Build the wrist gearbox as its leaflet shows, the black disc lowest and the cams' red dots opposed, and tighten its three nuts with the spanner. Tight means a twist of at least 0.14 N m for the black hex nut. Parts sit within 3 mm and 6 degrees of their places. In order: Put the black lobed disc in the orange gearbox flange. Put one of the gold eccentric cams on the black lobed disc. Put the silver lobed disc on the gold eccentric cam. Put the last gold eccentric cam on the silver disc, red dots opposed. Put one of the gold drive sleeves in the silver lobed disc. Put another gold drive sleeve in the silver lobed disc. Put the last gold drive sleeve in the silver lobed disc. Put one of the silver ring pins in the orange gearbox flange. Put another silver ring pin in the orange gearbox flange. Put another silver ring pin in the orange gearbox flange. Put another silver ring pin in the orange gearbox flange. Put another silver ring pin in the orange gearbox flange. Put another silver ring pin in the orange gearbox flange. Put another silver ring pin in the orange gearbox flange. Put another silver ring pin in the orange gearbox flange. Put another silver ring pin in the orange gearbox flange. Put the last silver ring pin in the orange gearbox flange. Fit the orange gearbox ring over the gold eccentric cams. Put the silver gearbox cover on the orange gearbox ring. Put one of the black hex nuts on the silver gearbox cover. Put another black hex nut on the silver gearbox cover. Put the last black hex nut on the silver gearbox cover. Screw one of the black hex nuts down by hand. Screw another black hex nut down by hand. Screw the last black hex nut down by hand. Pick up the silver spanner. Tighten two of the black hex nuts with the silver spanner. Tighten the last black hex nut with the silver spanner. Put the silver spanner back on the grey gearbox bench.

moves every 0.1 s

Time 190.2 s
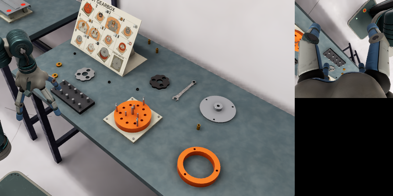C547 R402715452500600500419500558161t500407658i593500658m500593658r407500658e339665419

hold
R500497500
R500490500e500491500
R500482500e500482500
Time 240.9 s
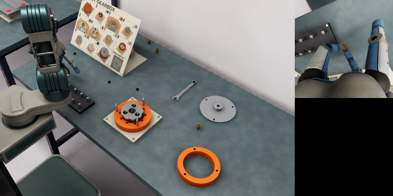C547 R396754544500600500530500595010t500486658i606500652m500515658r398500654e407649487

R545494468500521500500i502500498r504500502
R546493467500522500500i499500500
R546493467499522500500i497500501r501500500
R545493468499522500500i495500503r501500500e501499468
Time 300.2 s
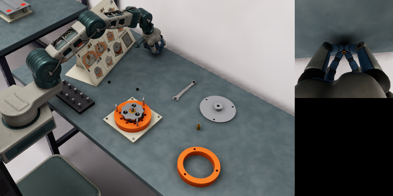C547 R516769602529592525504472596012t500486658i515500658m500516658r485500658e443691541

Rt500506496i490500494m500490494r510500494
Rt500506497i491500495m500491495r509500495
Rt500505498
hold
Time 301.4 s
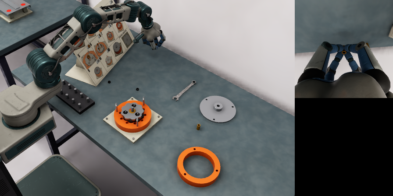C547 R514757593527593524503474597009t500486657i514500657m500514657r486500657e440680536

R491490446496497503500
R489490441495496504500
R489489440495496504500
R490489440495496504500
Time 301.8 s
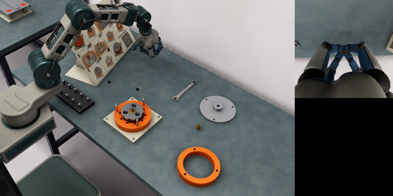C547 R510753569522595520499480598009t500486657i514500657m500514657r486500657e435667523

R489490441495496504500
R489490441495496504500
R490490440495496504500
R490490440495496504500e490489477
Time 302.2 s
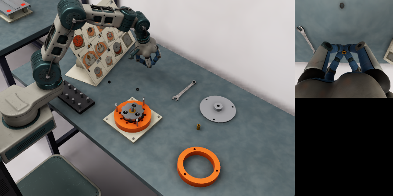C547 R505748544517597515494486599009t500486657i514500657m500514657r486500657e431659511

R489490440495496505500e490491479
R489490441495496505500
R490489440495497504500
R491490440496497504500
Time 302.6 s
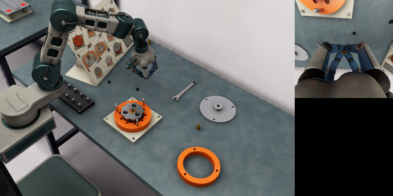C547 R500744519511599510489492599009t500486657i514500657m500514657r486500657e426655502

R490490440496496504500
R490493440495496505500
R490496440495496505500
R490499443496496504500
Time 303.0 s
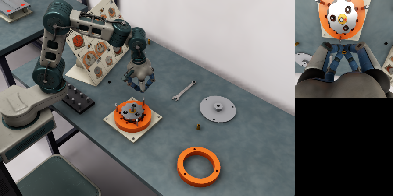C547 R495741494505600504484497599009t500486657i514500657m500514657r486500657e424653493

R491502447496497504500
R493509460497498503500
R495518474498498502500m501493497
R497522486
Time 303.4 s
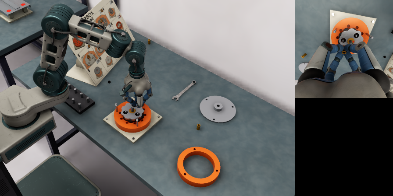C547 R492745476500600501480499598009t500486657i514500657m500514657r486500657e426653487

R499521495
R500514499
hold
R500501501
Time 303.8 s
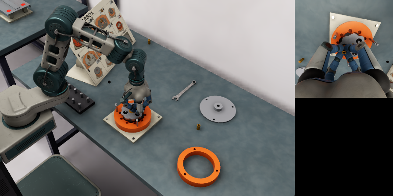C547 R492751475500600501480499598009t500486657i514500657m500514657r486500657e428654487

hold
hold
R500500500
R500502500
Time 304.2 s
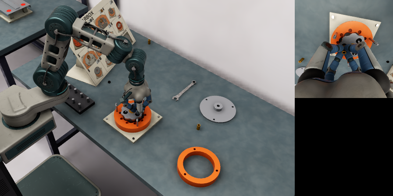C547 R492751475500600500480500598009t500486657i514500657m500514657r486500657e428654487

R501505501
R501506502
R500505502
R500505500
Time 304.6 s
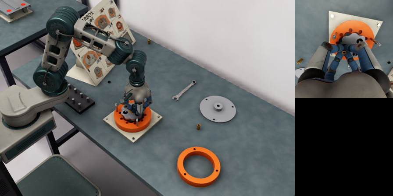C547 R492754475500600500480500598009t500486657i514500657m500514657r486500657e429654487

R500506499
R499506499
R499506499
R499505499i491499496m501493497r507499497
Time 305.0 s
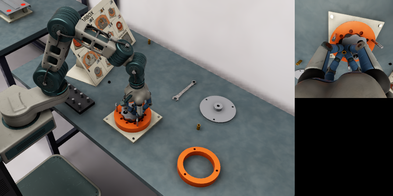C547 R492756475500600500480500598009t500486657i514500657m500514657r487500656e430655486

R499503500
hold
hold
R500501500t500503499i495500497m501496498r504500498
Rt500501500i499500500m500499500r501500500
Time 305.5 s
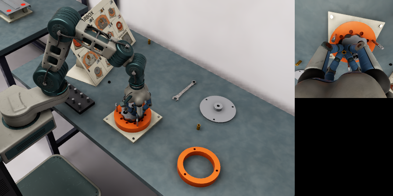C547 R492757475500600500480500598010t500486657i514500657m500514657r486500657e430655486

R500500500t500498500i502500500m500502500r498500500
Rt500497500i503500500m500503500r497500500
hold
hold
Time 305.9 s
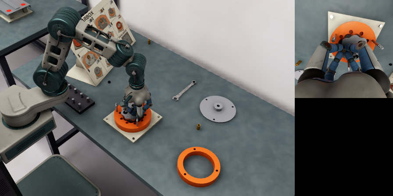C547 R492757475500600500480500598014t500483657i517500657m500517657r484500657e430655486

hold
Ri501500500
R500496500
R500487500
R500478502t500493500i506500500m500506500r493500500
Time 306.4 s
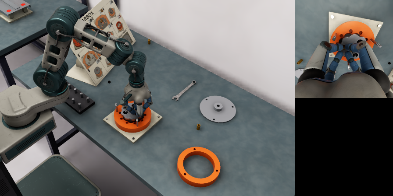C547 R492753475500600500480500598016t500483657i518500657m500517657r483500657e429655487

R500472507i506500500m500507500
R501474516501501499500i506500500
R502484530502501498500
R503495543503501498500r498500500
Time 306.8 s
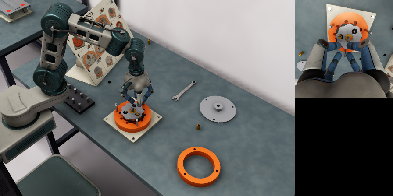C547 R492744484502600502481498598029t500476657i524500657m500524657r477500657e424653490

R504501553504502497500t500499500
R504503559504502496500
R503504561505502496500
R504505561505502496500
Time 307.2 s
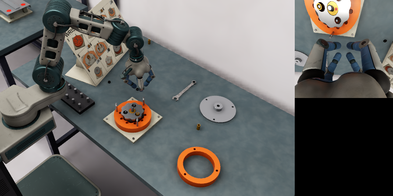C547 R494745506507600507483494598030t500475657i525500657m500524657r475500657e423653497

R504506560505501497500
R504506560505501496500
R504507560505502496500
R504507560505502496500
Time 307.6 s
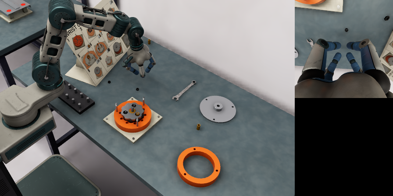C547 R496748535513598514486488598030t500475657i525500657m500524657r475500657e424655506

R504507560505502496500
R504507560505502496500
R504507560505502496500
R504507559505502496500
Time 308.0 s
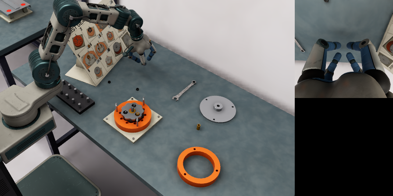C547 R498751561518596520488482598030t500475657i525500657m500524657r475500657e427659517

R505507559506501496500
R505507559506501496500
R504507560505502496500
R504507560505502496500
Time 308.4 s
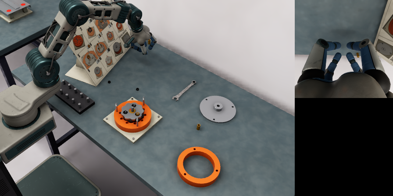C547 R500754586523594526489476596030t500475657i525500657m500524657r475500657e430666528

R504507560505502495500
R505507558505502496500
R505506554505501496500
R504505545505501496500
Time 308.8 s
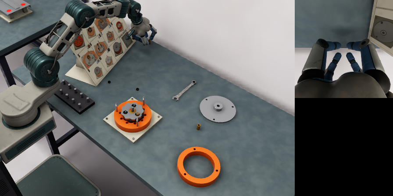C547 R502757610528591531490470595030t500475657i525500657m500524657r475500657e432678541

R503503532
R503502519502501498500
R503501508
hold
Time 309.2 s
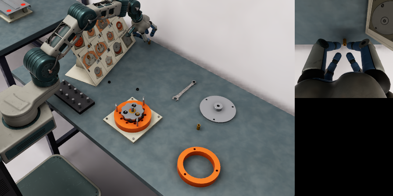C547 R503758618531589533491468594030t500475657i525500657m500524657r475500657e433684546

hold
R500500500
R500501500
R501507502500500501500
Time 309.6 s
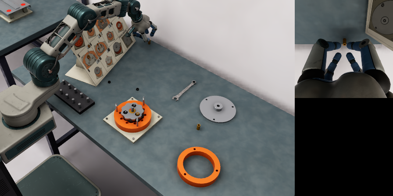C547 R502758618531589533490468594030t500475657i525500657m500524657r475500657e433684546

R503515505499500501500
R505520506499500501500
R505520507499500501500
R504517506
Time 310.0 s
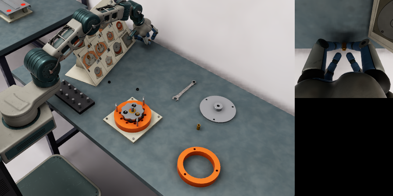C547 R504766621529590532491470595030t500475657i525500657m500524657r475500657e436692549

R504515505t500503500i497500500m500497500r502500500
R503509503t500504500i496500500m500496500r504500500
Rt500504500
Rt500504500i496500500m500496500r504500500
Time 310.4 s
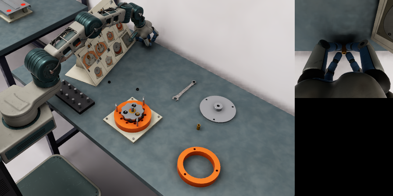C547 R505769622529590532491469595023t500479657i521500657m500521657r479500657e437697550

R500500500t500504500i496500500m500496500r504500500
Rt500504500i496500500m500496500r504500500
Rt500504500i496500500m500496500r504500500
Rt500504500i496500500m500496500r504500500
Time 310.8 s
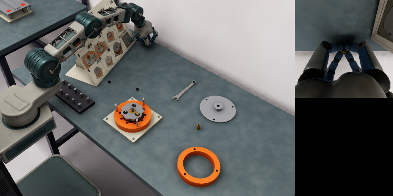C547 R505770622529590532491469595014t500484657i517500657m500517657r483500657e437697550

Rt500504500i496500500m500496500r504500500
Rt500499500i495500500m500501500r504500500
Rt500502499i497500499m500497499r502500499
Rt500505497i493500496m500492496r506500496
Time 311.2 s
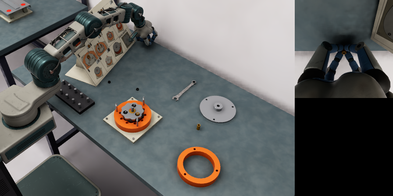C547 R505769622529590532491469595012t500485657i515500658m500516658r485500658e437697550

Rt500506497i492500495m500490495r508500495
Ri492500495
hold
hold
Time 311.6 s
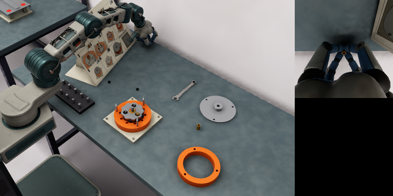C547 R505770622529590532491469595009t500486657i514500657m500514657r486500656e437697550

R500499500
R500491500
R500481500
R499474496500499500500
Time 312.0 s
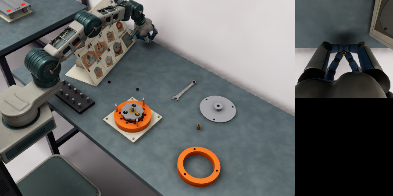C547 R505764622529590532491469595009t500486657i514500657m500514657r486500656e437695549

R499473490499498500500
R497479475497497501500
R496488460495495501500e492465481
R494492448494493501500
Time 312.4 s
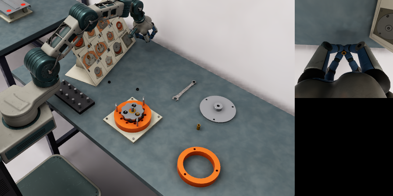C547 R504757612527591530487473595009t500486657i514500657m500514657r486500656e435683544

R492492442493492502500
R492492438493492503500
R493492436493491503500
R493492437493491502500
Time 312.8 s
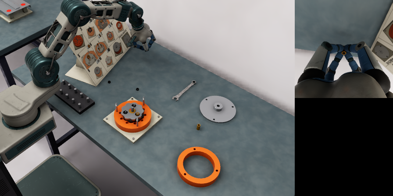C547 R500754583521595524474482595009t500486657i514500657m500514657r486500656e431669531

R492492437493491502500
R493492437493491503500
R493492437493491504500
R493492437493491503500i494499497
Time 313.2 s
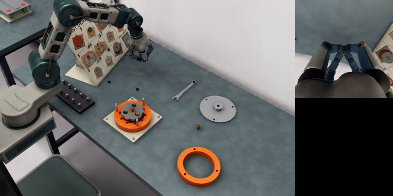C547 R497751560516597519464488592009t500486657i514500657m500514657r486500656e427660518

R493492437493491503500
R493492437493491504500
R493493437494491504500
R493493437494491504500
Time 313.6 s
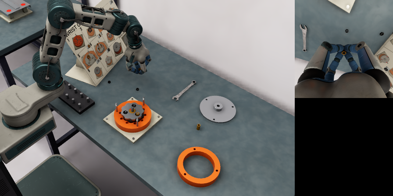C547 R493747530510599511451495587009t500486657i514500657m500514657r486500656e423655506

R493492437494491504500e493494481
R494492437494491504500t500505497i493499497r506499497
R494492438494491504500
R494493440495492504500
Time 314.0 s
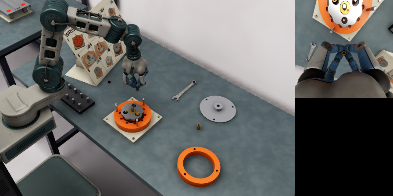C547 R490744504504600505440499580009t500486656i514500657m500514657r486500656e420653498

R494494446495492503500
R495502459496494503500
R497513473497496502500
R499520486
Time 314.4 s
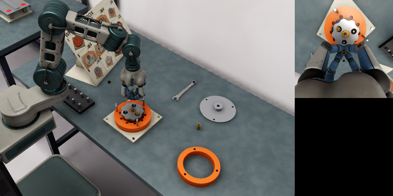C547 R488747488500600501434500575009t500486656i514500657m500514657r486500656e421652492

R500521495
R500514499
hold
R500500500500500500500
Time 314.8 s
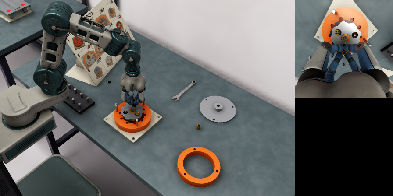C547 R488751487500600500434500575009t500486656i514500657m500514657r486500656e424653492

hold
hold
R500501500
R500503501
R500505501
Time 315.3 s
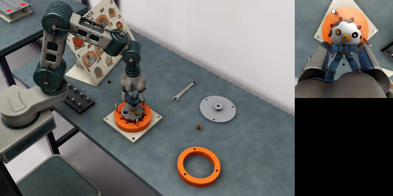C547 R488752488500600500433500575009t500486656i514500657m500514657r486500656e424653492

R500505502
R500505502
R500506500
R500506499
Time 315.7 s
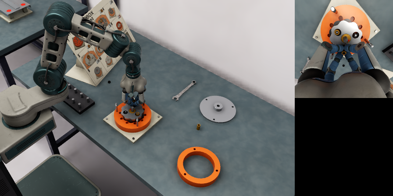C547 R488755488500600500433500575009t500486656i514500657m500514657r486500656e425653492

R500506498t500505498i493499497r506499498
R500506498t500504499i496499498m500494498r503499499
Ri496499498m500495498r503499499
Ri496499498r503499499
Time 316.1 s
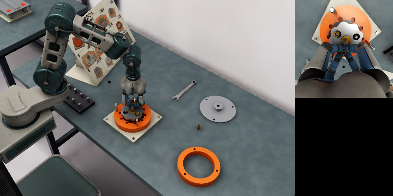C547 R488757488500600500433500575009t500486657i514500657m500514657r485500657e426654491

R500500500i496499498r503499499
Ri496499498r503499498
hold
Rt500503499i497499499m500496498r502499499
Rt500501500i499500500m500499500r501500500
R500500499t500498500i502500500m500502500r498500500
Rt500496500i504500500m500504500r497500500
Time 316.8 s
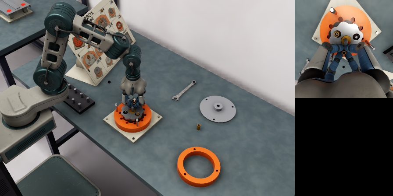C547 R488757488500600500433500575011t500486657i515500657m500515657r485500657e426654491

Rr497500500
Rt500498500i502500500m500502500
R500497500
R500488500
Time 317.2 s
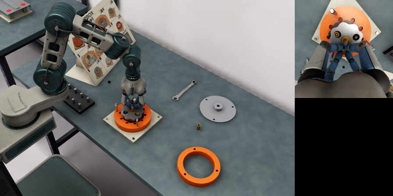C547 R488756487500600500434500575017t500482657i518500657m500518657r482500657e426653491

R500479500t500499500i501500500
R500472501
R500472501t500491500i509500500m500509500r492500500
R500481501t500480500i521500500m500521500r480500500
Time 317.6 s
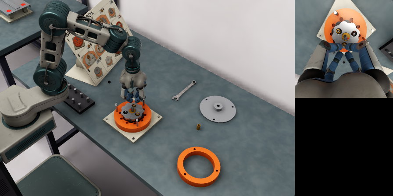C547 R488746487500600500434500575021t500480657i519500657m500519657r481500657e421652492

R498487502500499501500t500479500i525500500m500525500r475500500
R496485507500497501500t500482500
R492476513500495500500r489500500
R487465519500492500500i504500500
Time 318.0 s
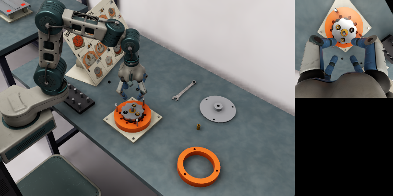C547 R486740489500600500431500573065t500458657i542500657m500542657r458500657e417651493

R483456523500490500500
R482452526500489500500
R481451528500488501500e478499509
R479452531500487501500
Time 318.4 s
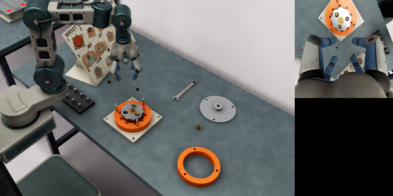C547 R478718501501600500420501560070t500456657i544500657m500544657r456500657e406650496

R477455534500487501500
R474462538500485501500
R472470542500484501500
R469478545500484501500
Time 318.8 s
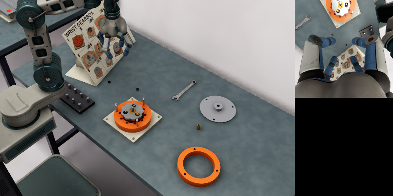C547 R469703514501600500411501545070t500456657i544500657m500544657r456500657e399650498

R467486548500484501500
R467493550500483501500
R467497550500483501500
R466499550500484500500
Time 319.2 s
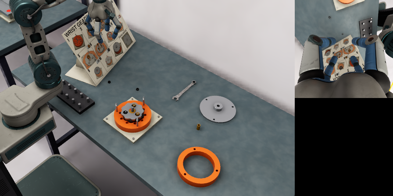C547 R454698537500600499402500519070t500456657i544500657m500544657r456500657e393650502

R465500549501484500500e489500514
R466501549501484501500e492500516
R466501550500484501500e496500518
R467500550500484500500e497500520
